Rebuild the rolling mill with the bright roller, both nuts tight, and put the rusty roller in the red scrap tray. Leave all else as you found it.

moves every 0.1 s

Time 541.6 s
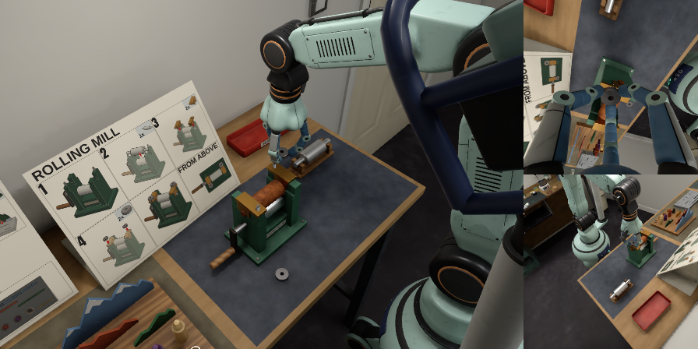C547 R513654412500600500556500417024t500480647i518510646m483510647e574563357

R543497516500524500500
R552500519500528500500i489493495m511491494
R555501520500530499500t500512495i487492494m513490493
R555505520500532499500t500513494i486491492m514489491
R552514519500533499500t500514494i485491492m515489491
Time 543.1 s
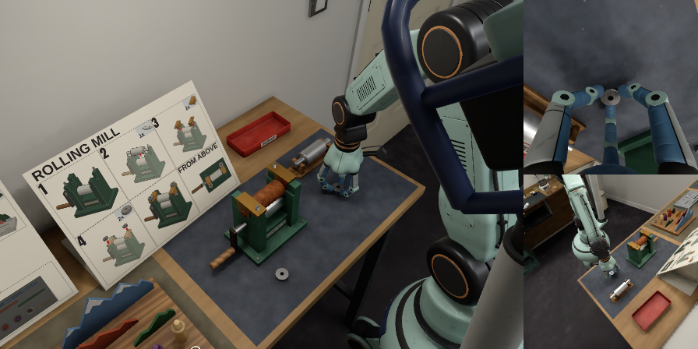C547 R550700425500600500458500409024t500480647i517510646m483509646e570569375

R500509500t500512495i488492494m512491494
Rt500510496i491493495m510492495
hold
hold
Rt500505498i495497498m505496498
Rt500501500i499500500m500500501
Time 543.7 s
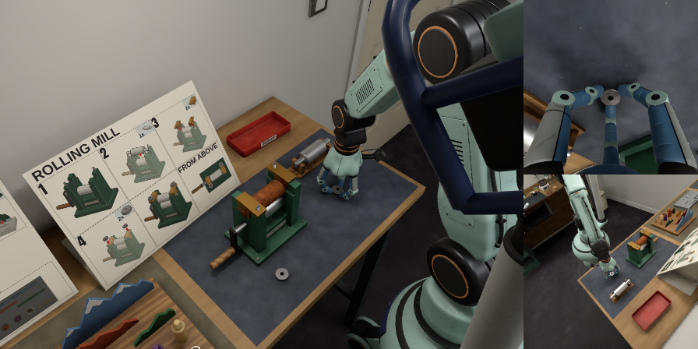C547 R550702425500600500458500409024t500479647i518510646m483510647e569569376

Rt500498500i502501500m498501500
Rt500496500i503502500m497502500
Rt500490499i509505500m490505499
Rt500483499i516509500m484509499
Ri512507500m487508499
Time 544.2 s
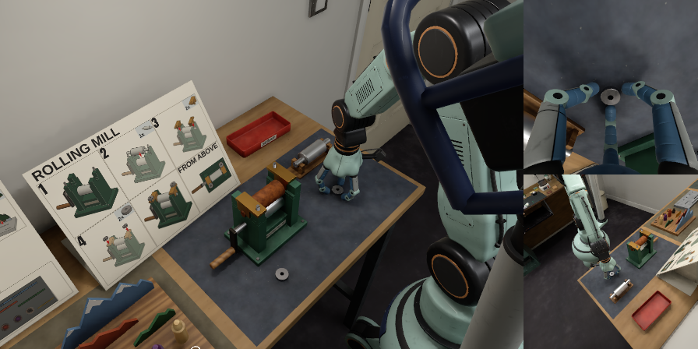C547 R550702425500600500458500409044t500469647i526515647m474514647e569569376

Rt500492500m492505500
hold
Ri501501500
R500492500
R500476500
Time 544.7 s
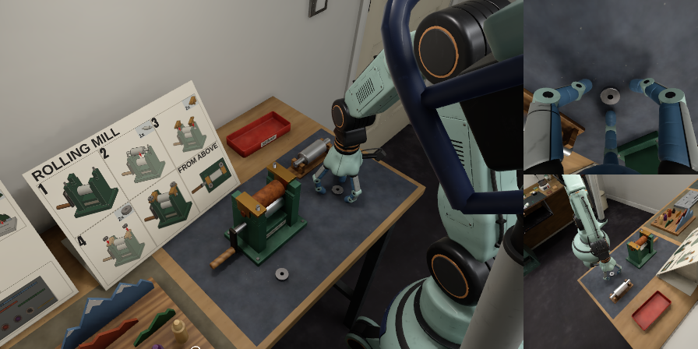C547 R550701425500600500458500409062t500461647i533519646m467519647e570569375

R500459499
R500447499500501500500
R500439500500503500500
R500435500499507500500
R493437496499509500500
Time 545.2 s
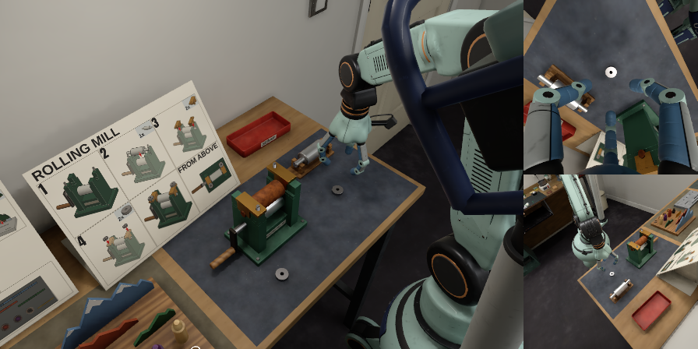C547 R550671425500600501453500412062t500461647i534519646m467519647e579562357

R481444489499510500500
R466458481499510500500
R453479474499510500500
R447493471499510500500
R447499472499509501500
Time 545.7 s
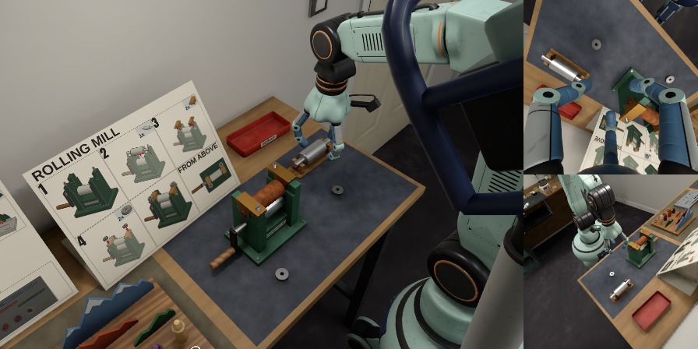C547 R534653416500600501439501421062t500461647i534520646m467519647e583561350

R452501474499508501500
R460502478499507501500
R471505484499505501500
R483511490
R491511495
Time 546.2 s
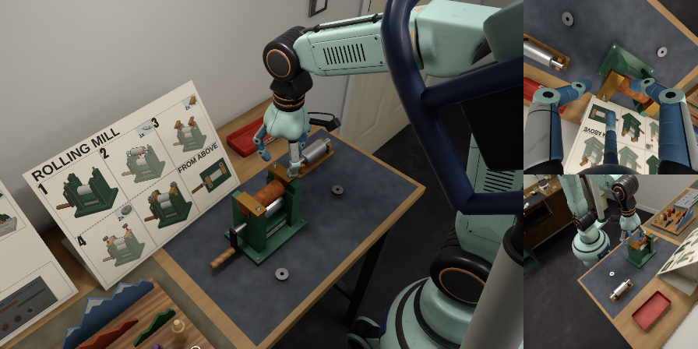C547 R513655404501600501429501429062t500461647i534520646m467519647e578562354

hold
hold
hold
hold
hold
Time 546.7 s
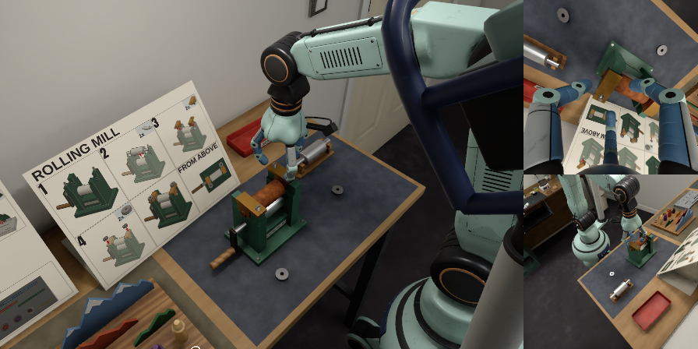C547 R512656404500600500429500429062t500461647i534520646m467519647e577562355

R500511500
R500521500
R500522500
R500516500
R500509500
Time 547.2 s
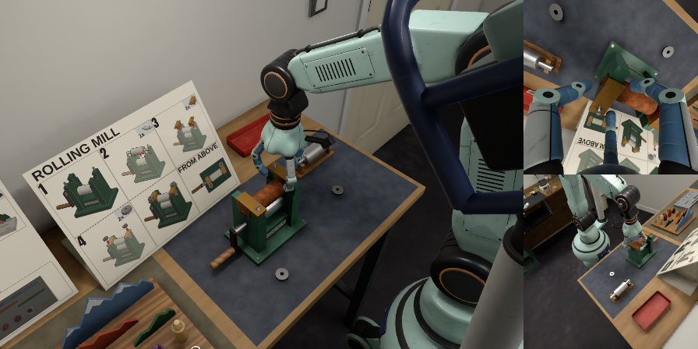C547 R512664404500600500430500429062t500461647i534520646m467519647e574563357

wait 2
R500500500
Rt500505500i496498500m504498500
hold
Rt500505500i496498500m504498500
Rt500505500i496498500m504498500
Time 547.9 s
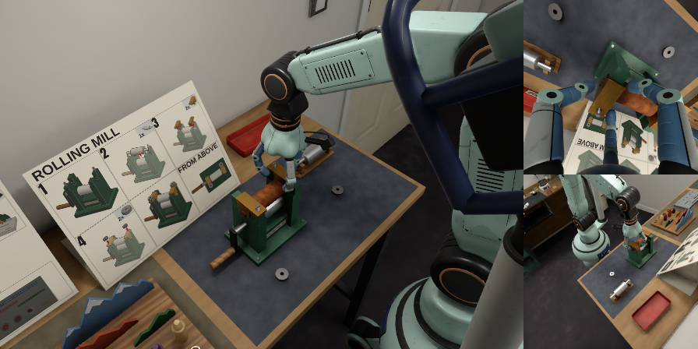C547 R512665404500600500430500429054t500465647i531518646m470518647e574563357

Rt500505500i496498500m504498500
Rt500505500i496498500m504497500
Rt500505500i496497500m504497500
Rt500505500i496497500m504497500
Rt500505500i496497500m499500500
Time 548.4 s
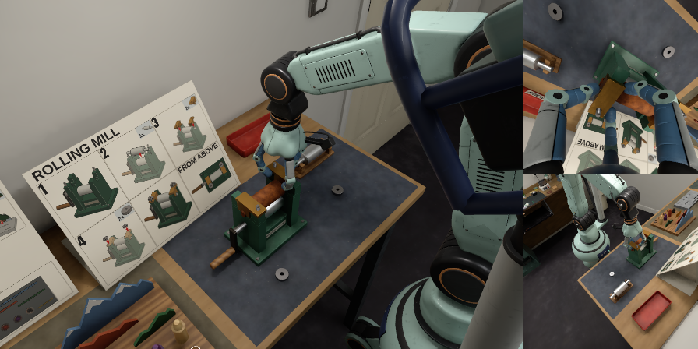C547 R512665404500600500430500429041t500473647i525515646m475515647e574563357

Rt500502500i496497500m499500500
Rt500499500i496497500
Rt500499500i495497500
Ri495496500
Ri495496500
Ri494495499
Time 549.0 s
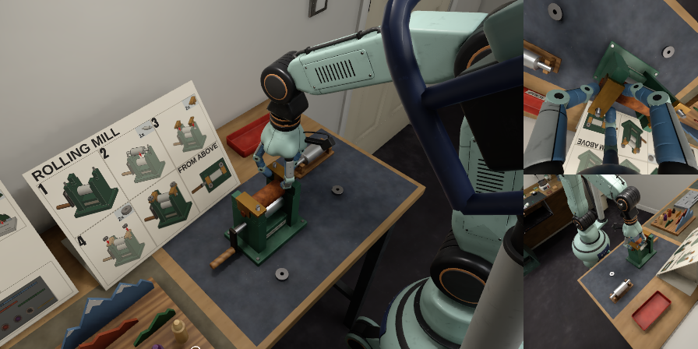C547 R512665404500600500429500429038t500473647i520513648m474515647e574563357

Ri494494499
Ri493494499
Rt500502499i497496498m501499499
Rt500506498i492493495m507496498
Rt500508497i491492494m508496497
Ri490491495m508496498
Rt500508497i490491495m505496498
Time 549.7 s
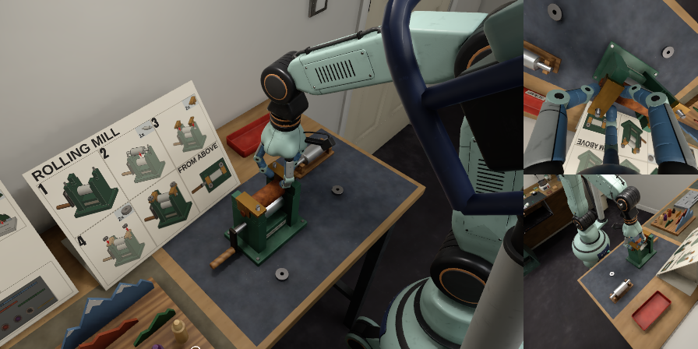C547 R512665404500600500429500429032t500474646i517513647m480513645e574563357

Rt500509497i489490494m504495498
Rt500510496i488489493
Rt500511496i487488493m505494498
R500499501t500512495i487487492m505493497
R500495501
R500490501
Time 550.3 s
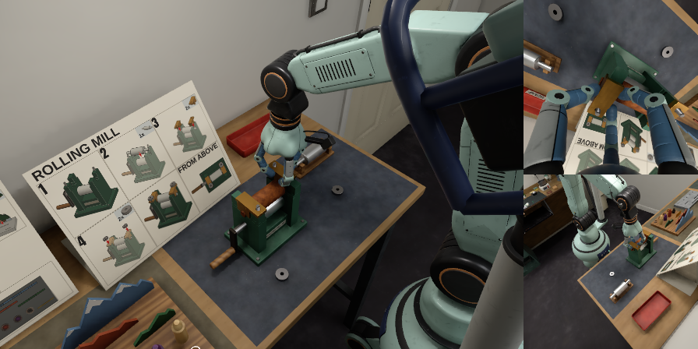C547 R512665404500600500430500429028t500474646i513512646m482513645e575563357

R500483501i492487494m504493497
R501477502i494487496
R504470505
R510468510i495487496m503493498
R524479523t500512496i497488496m501494499
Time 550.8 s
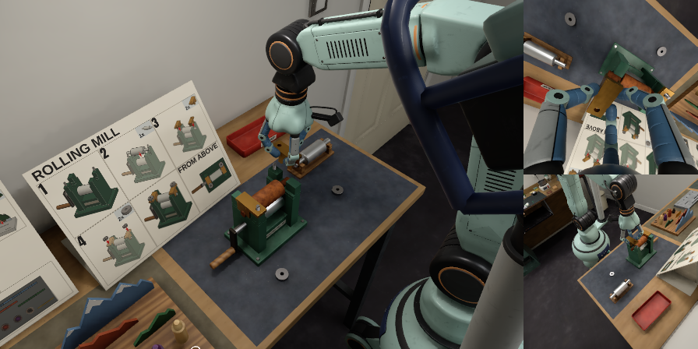C547 R515650407499600500430500429027t500473647i512511646m482511644e579562354

R536498535t500513495i496487495
R533523534m502494498
R524543526m502494498
R511554512t500514495i497487496
R504560503
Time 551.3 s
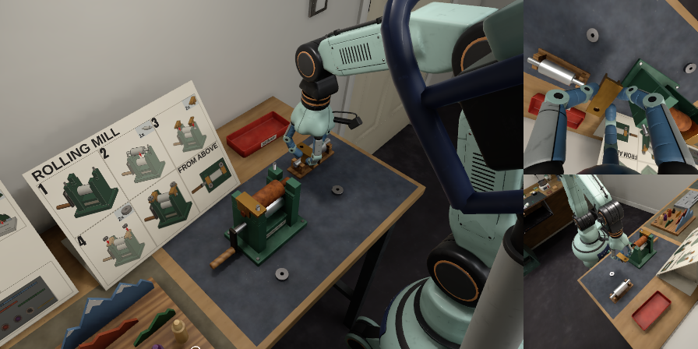C547 R528666420499600499429499429027t500473647i512510646m482511644e575563359

R501559500m501494499
R500553500
R499544499t500514495i490492493m507496497
R500537499
R500527499
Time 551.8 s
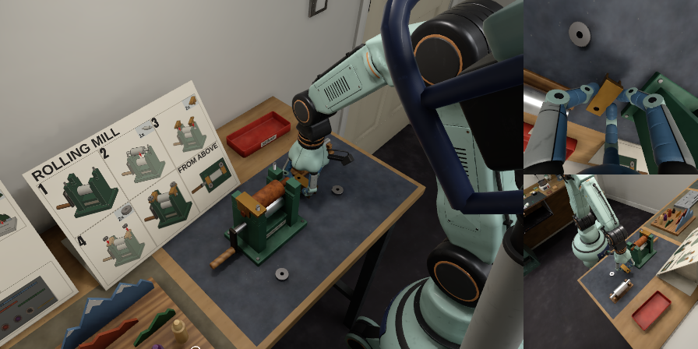C547 R528694420500600499430500429024t500473647i509511644m485511644e566569371

R500518500i494489495m503495498
R500509500
hold
Ri496488496
hold
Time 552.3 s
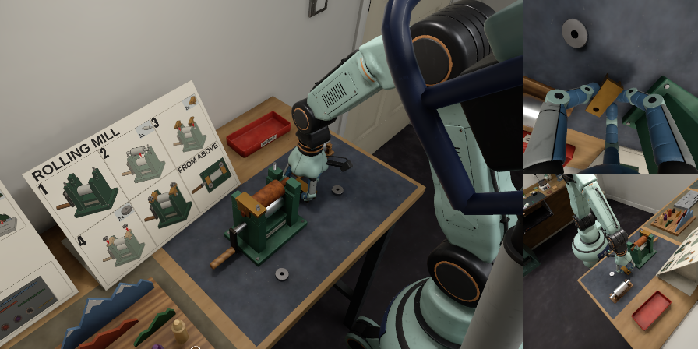C547 R528698420500600500430500429024t500473647i510511644m485511643e564570374

R500501500t500510496i497491497m501496499
Rt500503499i499497499m500499500
Rt500499500i500501500m499501500
R500500500t500497500i502502500m497502500
Rt500495500i504502500m495502501
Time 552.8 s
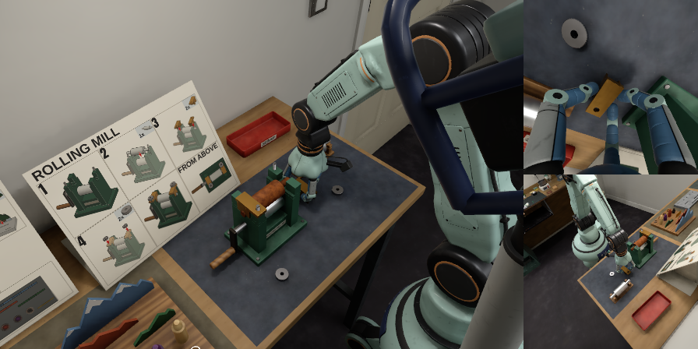C547 R528698420500600500430500429028t500471647i511513645m484512643e564570374

Rt500485499i522509501m482508502
Rt500490499i524508501
Rt500495499i518505501m487505502
Rt500501500
hold
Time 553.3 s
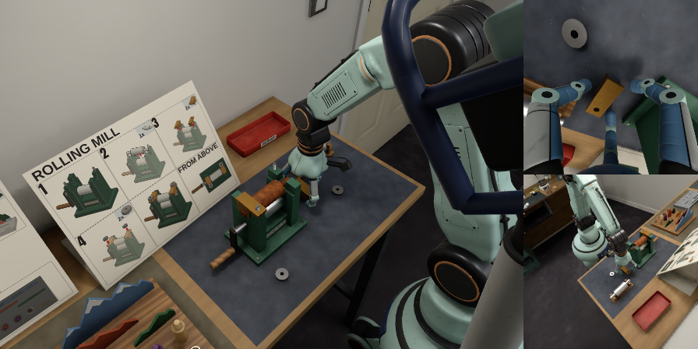C547 R528698420500600500430500429061t500461646i533520646m467519646e564570374

R500497500i501500501m499501501
R500484500
R500468500500502500500
R500455499500508500500
R500449499500517500500
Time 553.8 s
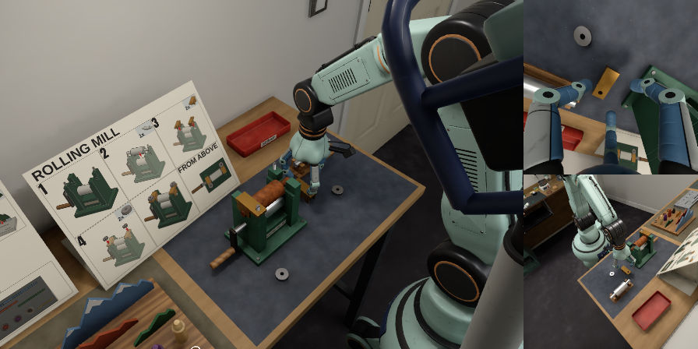C547 R528686420500600500426500433062t500461646i534520647m466520647e569567367

R500450500500534500500
R500455500499549500500
R497457498499557500500
R494459494499557500500
R487466486499556500500
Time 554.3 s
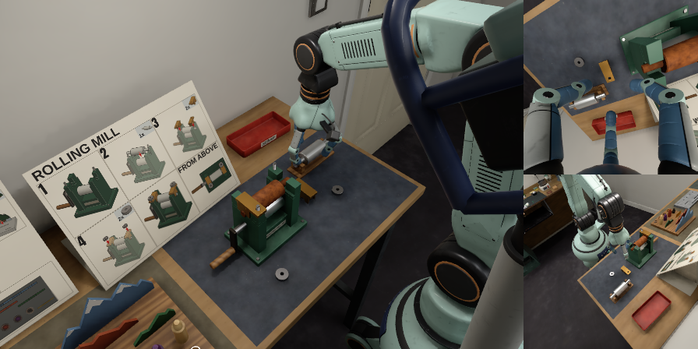C547 R526658418500600501403500524062t500461646i534520647m466520647e577562356

R479474478499557500500
R473485472499558500500
R471494469499558501500
R471499468499556501500
R470500468499557501500
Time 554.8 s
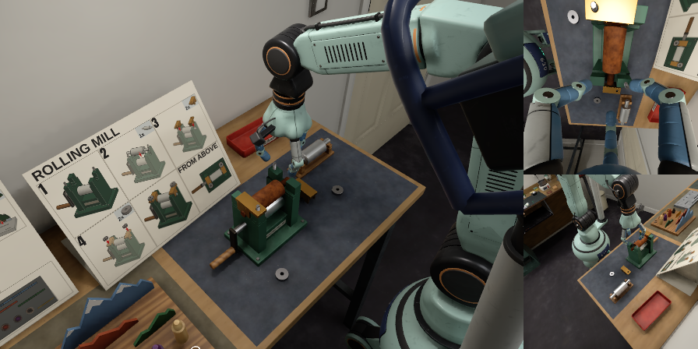C547 R511652402501600501475500597062t500461646i534520647m466520647e579562354

R470501469499557501500
R470501468499557501500
R472502470499553501500
R475503473499547501500
R482508481499531501500
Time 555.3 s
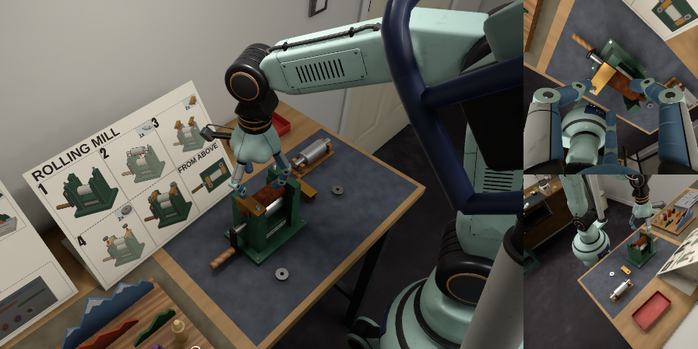C547 R497653386500600500565500576062t500461646i534520647m466520647e574563355

R490512490500514501500
R496508496500504500500
R499502499499501500500
hold
hold
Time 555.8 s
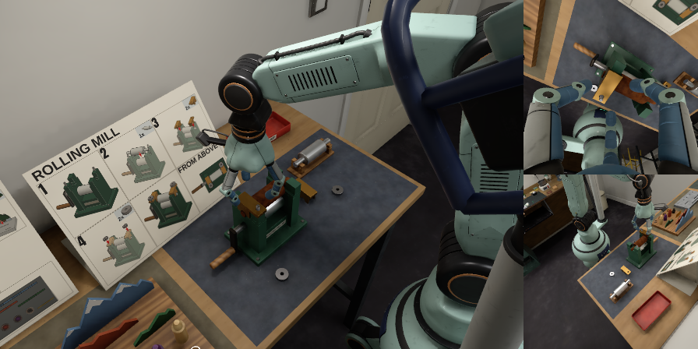C547 R495656385500600500571500571062t500461646i534520647m466520647e571564356

hold
R500511500
R500521500
R500522500
R500517500
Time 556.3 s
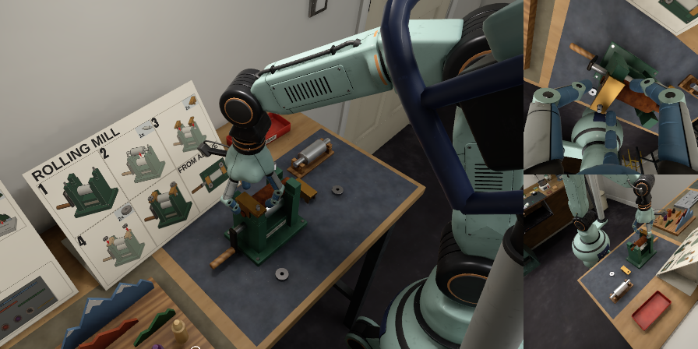C547 R495663385500600499571500571062t500461646i534520647m466520647e569564357

R500509500
hold
hold
Rt500505500i495497500m504497500
hold
Rt500505500i495497500m505497500
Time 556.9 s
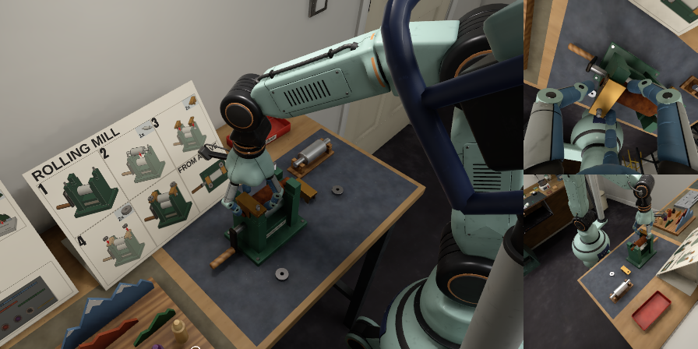C547 R495665385500600500571500571054t500465646i530518647m470518647e568565357

Rt500505500i495497500m505497500
Rt500505500i495497500m505497500
Rt500505500i495497500m505497500
Rt500505500i495497500m502499500
Rt500505500i495497500m499500500
